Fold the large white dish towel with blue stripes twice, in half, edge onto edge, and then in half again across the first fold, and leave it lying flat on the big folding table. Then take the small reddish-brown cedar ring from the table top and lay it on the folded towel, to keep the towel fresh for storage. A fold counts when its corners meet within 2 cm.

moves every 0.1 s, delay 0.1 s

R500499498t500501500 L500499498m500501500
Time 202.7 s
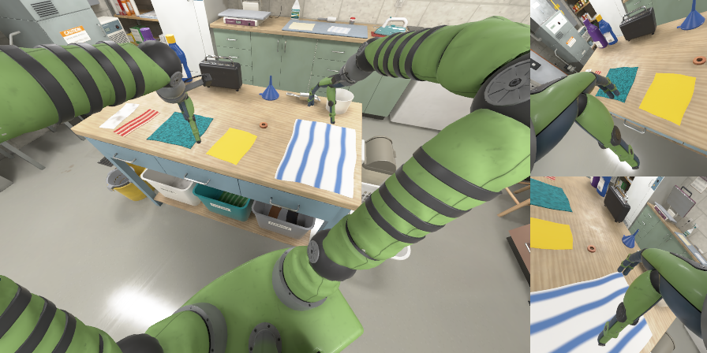C553 R555604409500600500455500589118t515472641i523610644m506610644e573527295 L440595372500600500545500411118t515527641i523390644m506390644e419527258

R501499498500501500500t500506502i500494500m500494500 L503500500500501500500t500495502i500506500m500506500
R504499497500502500500t500511502i500488500m500488500 L509500503500502500500t500489502i500512500m500512500
R508500495500505500500t500511504i500488500m500488500 L519502508500505499500t500489502i500512500m500512500
R514501493500507500500t500512501i500488500m500488500 L530503512500507499500t500491503i500512500m500512500
R519502491499510500500t500510500i500488500m500488500 L542504518500510499500t500491501i500512500m500512500
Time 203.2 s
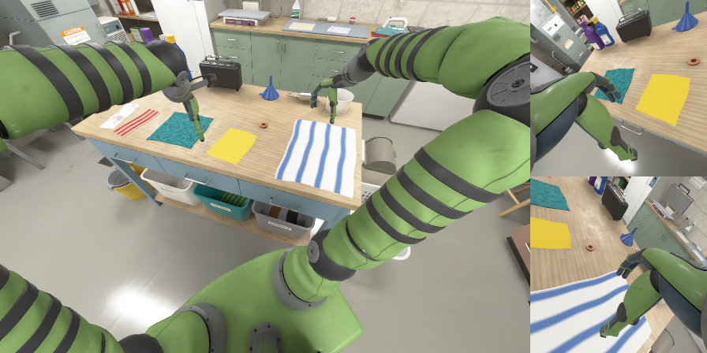C553 R557605408500600499458500591101t515483644i523598644m506599644e573527295 L444595374500600499542499409100t515517643i523402644m506402644e420528260

R524503489499513500500t500506498i500488500m500488500 L553506523499513499500t500491500i500512500m500512500
R527504488498515500500t500505499i500488500m500488500 L562507527499515498500t500495498i500512500m500512500
R530504487498517499500t500506501i500488500m500488500 L567507529499517498500t500498498i500512500m500512500
R530505487498517499500i500488500m500488500 L568508530500517498500t500499497i500512500m500512500
R530506486499517499500t500508499i500488500m500488500 L568510530500517497500t500494499i500512500m500512500
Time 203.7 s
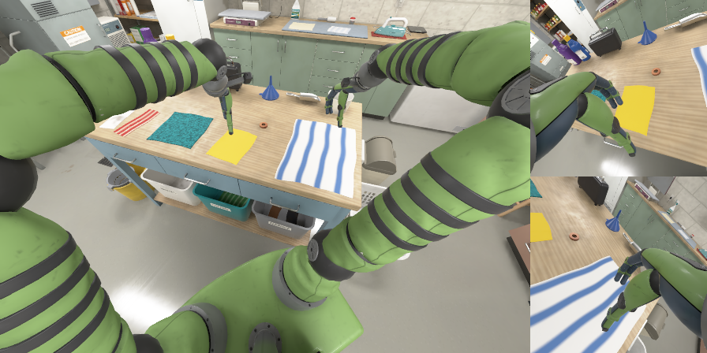C553 R570607403499600497482503598068t515495645i523577644m506578644e572526289 L473599387502600497518497402072t515510643i523423644m506423644e431535278

R530507487499516499500t500506500i500488500m500488500 L567513529500516497500t500490502i500512500m500512500
R530510487499516500500t500509501i500495500m500495500 L567516529499516497500t500488502i500505500m500505500
R530513487498516500500t500512502i500495500m500495500 L565521529499516498500t500489502i500505500m500505500
R529516487498516500500t500512501i500497500m500497500 L564526529500516498500t500489501i500503500m500503500
R528518488499515499500t500512501 L562529527500515498500t500488501
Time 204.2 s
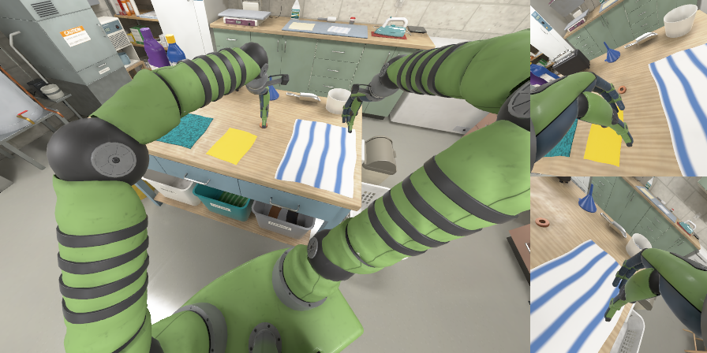C553 R584613398498600495508505600042t515509646i523566644m506566644e571525286 L504607401504600494492494400046t515495646i523434644m506434644e446552298

R527519488499515499500t500503500i500497499m500498499 L559530526500514498500t500488501
R524518489499513499500t500510502i499493498m500496499 L553528523500513498500t500498500i500503499m500502499
R520515490499511499500t500501500i500499500m500499500 L546525520500511498500t500492501i499507498m500504499
R515511492499508500500t500507501i500498500m500499500 L534519515500509498500t500499500i500501500m500501500
R510507494499506500500t499498499i501504501m500502501 L524513510500506498500t500492501i500502500m500501500
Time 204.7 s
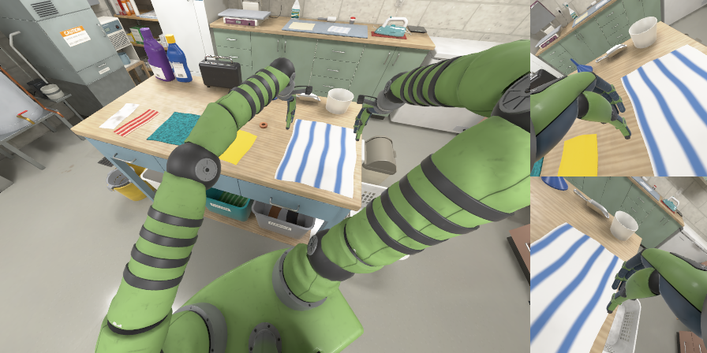C553 R594621393498600493527507596030t515518647i523561643m506563643e570525287 L527620412505600492473494404029t515483647i523440643m506438643e467578311

R506504496t500500499 L513507505t500500499i501495501m500497500
hold
L501500499501501500500m500498501
L499499498
hold
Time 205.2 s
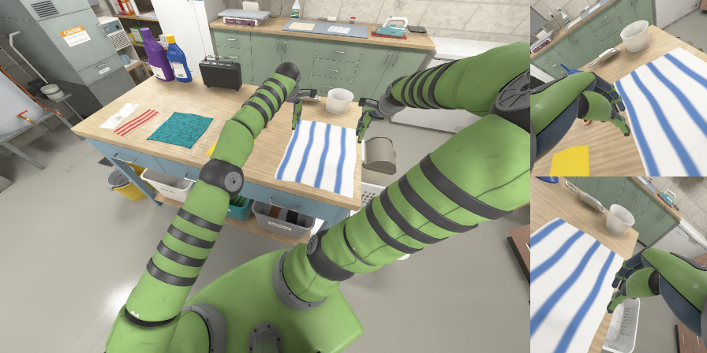C553 R596622393498600493530508595031t515519647i523564644m506564644e570525287 L531622413506600492470494405031t515481647i523435644m506435644e473586312

hold
hold
hold
hold
R499498498
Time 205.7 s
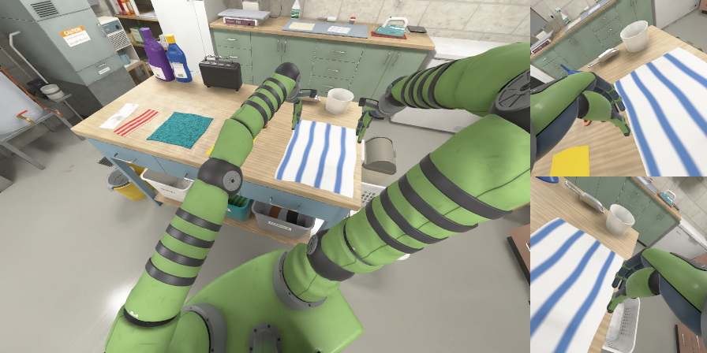C553 R596622393498600493530508595031t515519647i523564644m506564644e570525287 L531622413506600492470494405031t515481647i523435644m506435644e473586312

R499497498
hold
hold
hold
R500506498 L500506498
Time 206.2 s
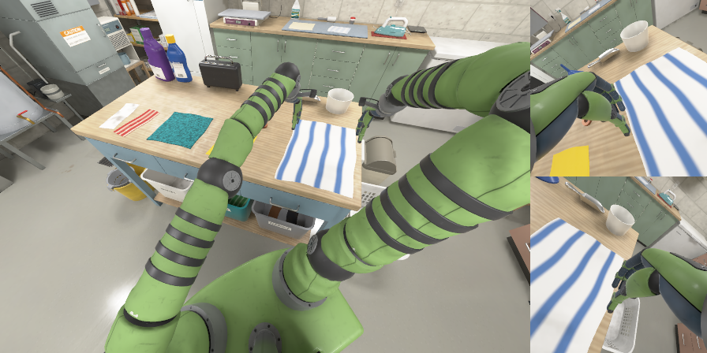C553 R596622393498600493530508595031t515519647i523564644m506564644e570525287 L531622413506600492470494405031t515481647i523435644m506435644e473586312

R500516498 L501515497500500501500
R501530497 L502529497500500502500
R502540497 L503539497501500503500
R502545497 L504546496501500503500
R502546497 L503546497501500503500
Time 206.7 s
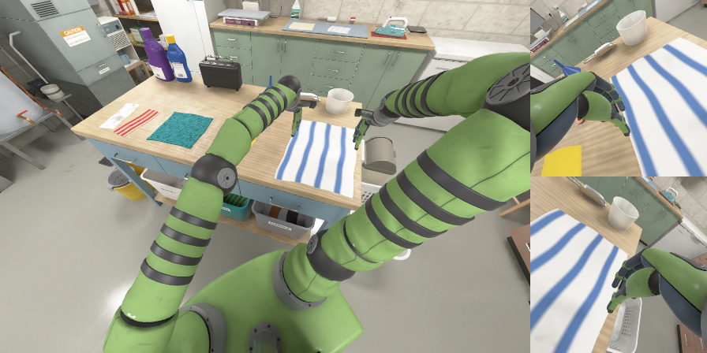C553 R596635392498600493530508595031t515519647i523564644m506564644e572526293 L532635413503600493470494405031t515481647i523435644m506435644e469583313

R501539497 L502539497500500502500
R501530498 L501531498
R500521498 L501521498e498509504
R499515499 L500515498
R499510499 L499510498
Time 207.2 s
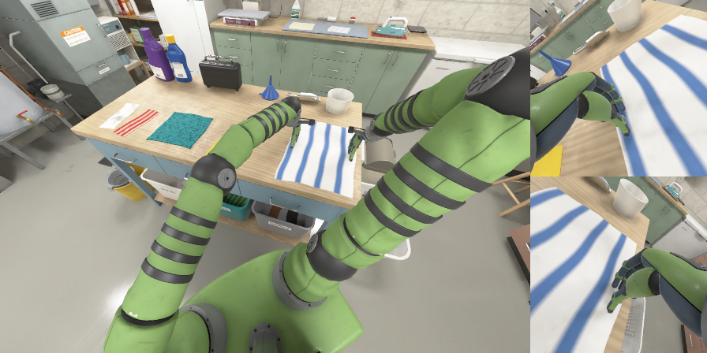C553 R597649392497600493530508595031t515519647i523564644m506564644e574529300 L533649413501600493470493405031t515481647i523435644m506435644e469585314

R499506498 L499506498
R500503498 Lt499502500
R500503498500501500500 L500503498500500501500
Rt499498500i499501501 Lt499503500
Rm500501500
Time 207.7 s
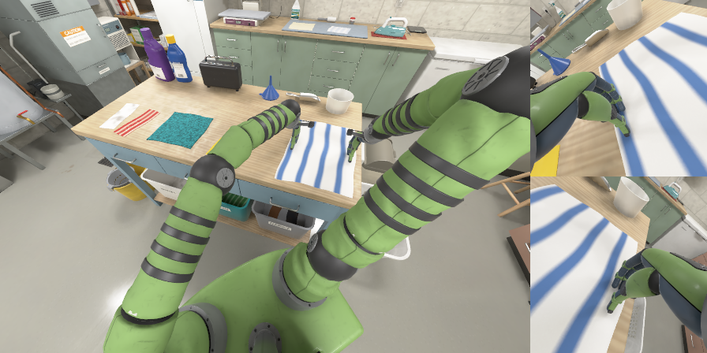C553 R597650392498600494530507595031t515518647i523563643m506564644e575529302 L533650413500600493470494405031t515482647i523436643m506436644e468586315

Li499500500
Rt500503500i500499501m500498500 L499503498t500498500i500502500m500502500
R500502496499500500500t500505500i501496500m500495500 L499503497t500495500i500504500m500505500
R499502495498500500500 L499503496499500501500
R499502495t500505500i500496500m500495500 L498502496t500495500i500504500m500505500
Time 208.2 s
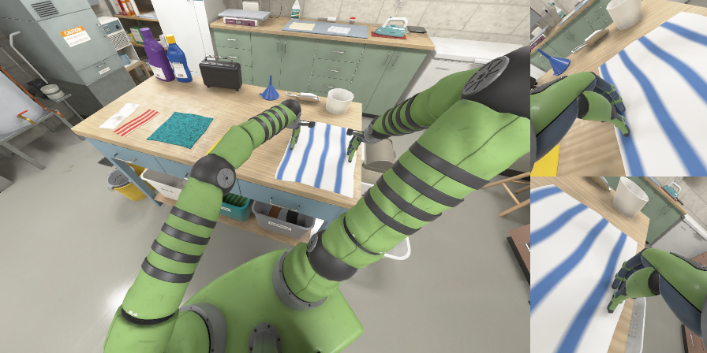C553 R597650392498600493530507595025t515520647i523559643m506560644e575529302 L533650412500600493470493405026t515480647i523439643m506440643e468586314

R499502495498500500500t500505500i500496500m500495500 L499502496498501501500t500495500i500504500m500505500
R499502495498500501500t500505500i500496501m500495500 L498503496498501501500t500495500i500504500
R499502495t500505500i500496501m500495500 L499503496498500502500t500495500i500504500m500505500
R499502495498500501500t500505500i500496501m500495500 L499503495t500495500i500504501m500504501
R499502494t500505500i500495500m500495500 L499502495499500502500t500495499i500504500m500504500
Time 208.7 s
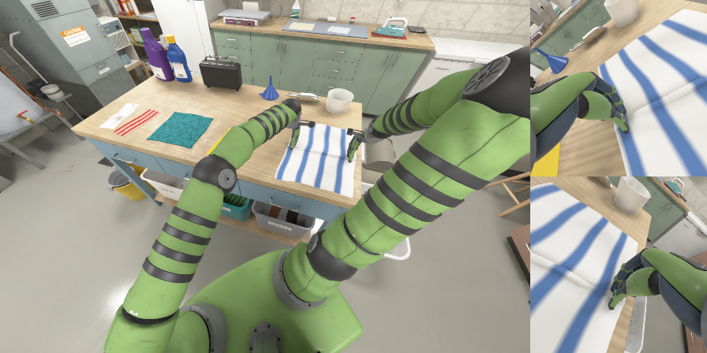C553 R596650391497600491530510595012t515526646i523553644m506553644e575529302 L532650411498599490470490405014t515475646i523445643m506447644e469587314

R499502494498500500500t500505500i500495500m500495500 L498503495t500495500i500504500m500505500
R499502494498500500500t500505500i500495500m500495500 L498503495498500501500t500495500i500505500m500505500
R498502495t500505499i500495500m500495500 L498503495498500501500t500495499m500505500
R499502495498500501500t500504499i500495500m500495500 Lt500495499i500505500m500505500
Rt500505499i500495500m500495500 L499503496t500495500i500505500m500505500
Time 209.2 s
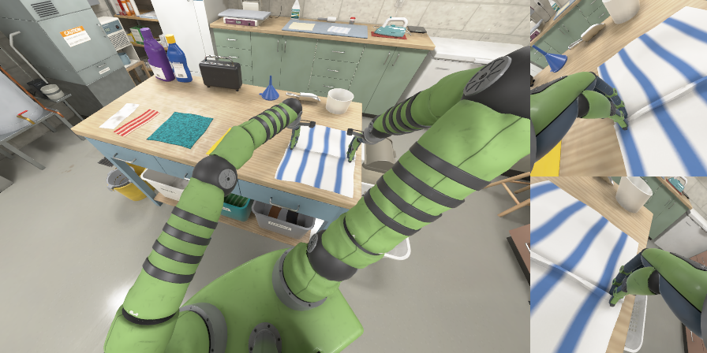C553 R596650389496599488530512594000t515532646i523546644m506546644e575529301 L532650410497599488470488405001t515468646i523451644m506454644e469586314

R499501497t500501500i500498500m500499500 L499502497t499500500i500505500m500505500
R499498497500499500500t500511499i498494497m500496498 L499499496499500501500i499506500m500505499
R499494498500498500500t501522498i496489494m500493496 L498495495499499501500i499503499m500502499
R500485500500497499500t502529496i495485492m499491495 L497486493500497501500t500488499i498506496m500504497
R500475502500495499500 L496476491500495500500t501478498i497511494m500506496
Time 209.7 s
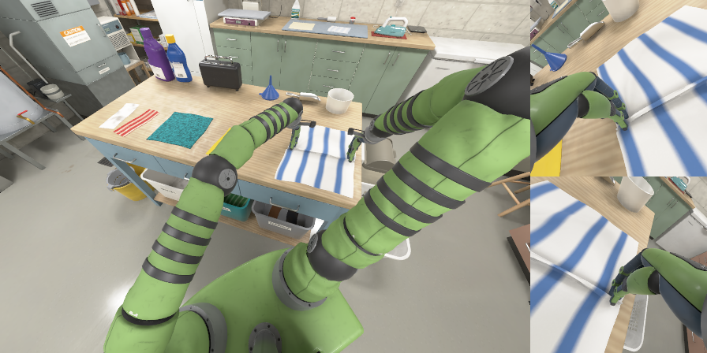C553 R596649389496599487528513595000t515534646i523545644m506545644e574529300 L531649408496599487472487405000t515469646i523455644m506456644e469585313

R500465503500493500500i496484492 L495465487500493500500t502470496i496515492m499509495
R500460505500490500500t503528496 L494460482500490500500
R500456507500486500500 L493456475500487500500
R498454508500483500500 L492454470500484500500m500510495
R496453509500481500500i494487493 L491454465500482500500t502472496
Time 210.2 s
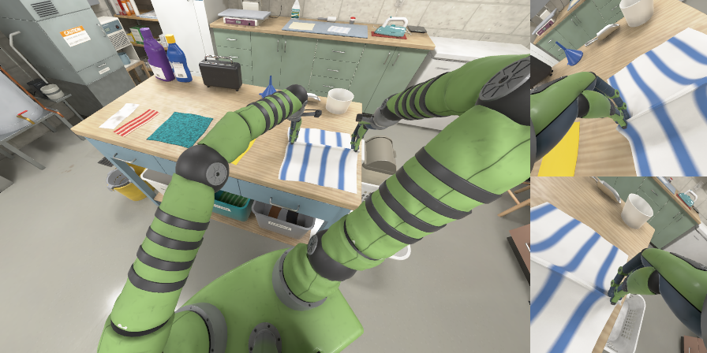C553 R596631392499599487511513598000t514534646i525542643m505545644e573527293 L529632400499599487488487402000t515467646i525457643m506456645e466568306

R494455509500481500500 L492455462500480500500m500511494
R493458509500480500500 L493458460500479500500
R491461509500479500500 L495460459500479501500
R488463508500478500500 L496463458499479501500
R486466507500478500500 L497466458499479501500e503476472
